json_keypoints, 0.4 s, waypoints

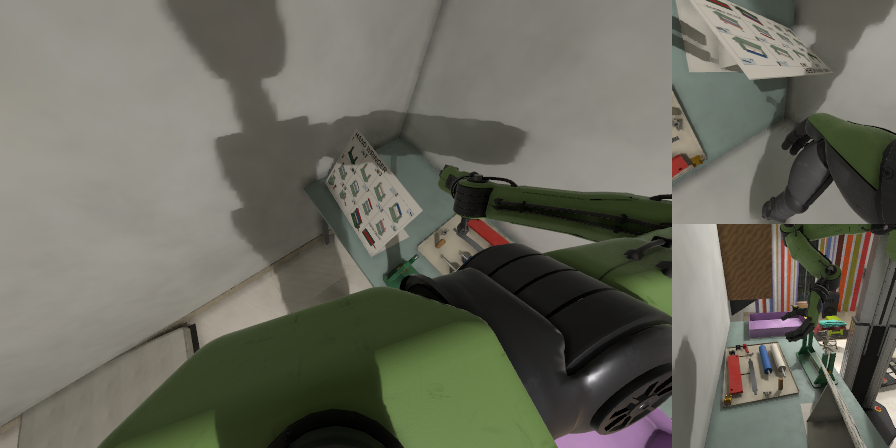R 370 -490 359, 12 -88 -46, 86 32 -39, 74, tips 15 2 124, 21 91 125, 4 91 125, -13 92 122. Base. Camera 110 -18 889, 42 -13 -90, -29 -96 0
{"arm": {"points": [355.0, -384.9, 415.2, 329.0, -505.4, 377.6, 410.0, -474.9, 341.2], "thumb": [14.7, 2.0, 124.4], "index": [21.4, 90.7, 125.2], "middle": [4.2, 91.3, 125.2], "ring": [-12.6, 91.9, 122.0]}, "base": [0.0, 0.0, 0.000]}

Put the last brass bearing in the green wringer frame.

{"arm": {"points": [401.1, -458.7, 449.4, 343.2, -564.5, 404.1, 435.4, -566.4, 387.6], "thumb": [15.5, 2.3, 124.4], "index": [21.4, 90.8, 125.1], "middle": [4.2, 91.0, 125.2], "ring": [-12.5, 92.1, 122.0]}, "base": [0.1, 0.0, 0.000]}
